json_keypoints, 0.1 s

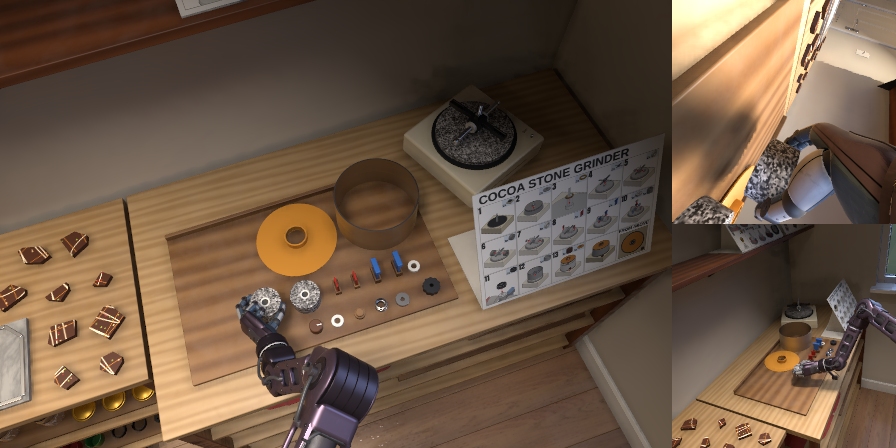R 342 -600 77, 24 -89 -39, 97 26 0, 62, tips 14 2 105, 20 77 106, 6 76 105, -8 34 48, -18 35 43. Base. Camera -37 -359 1156, 27 -39 -88, -89 -45 -7
{"arm": {"points": [313.6, -493.4, 123.7, 302.6, -610.9, 77.4, 381.5, -589.9, 77.4], "thumb": [14.1, 2.4, 104.9], "index": [20.4, 77.0, 105.8], "middle": [5.9, 76.2, 105.3], "ring": [-8.1, 34.4, 47.7], "little": [-18.2, 34.7, 42.8]}, "base": [0.0, 0.0, 0.000]}

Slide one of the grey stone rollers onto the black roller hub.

{"arm": {"points": [315.2, -493.7, 148.5, 311.0, -608.8, 101.1, 375.7, -591.9, 101.4], "thumb": [13.8, 27.5, 102.8], "index": [18.8, 65.6, 105.9], "middle": [5.3, 63.3, 103.5], "ring": [-8.6, 35.0, 47.1], "little": [-18.0, 34.8, 42.6]}, "base": [0.0, -0.1, 0.000]}
